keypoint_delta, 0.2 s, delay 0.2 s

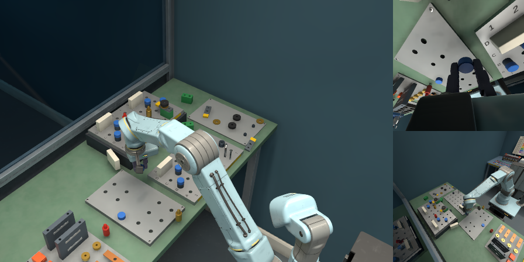R -172 1110 1070, 0 100 1, 89 -1 45, 25. Base. Camera 2070, 2 66 75, 100 -4 0

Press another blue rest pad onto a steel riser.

R597503568510500503493500493 B500500500
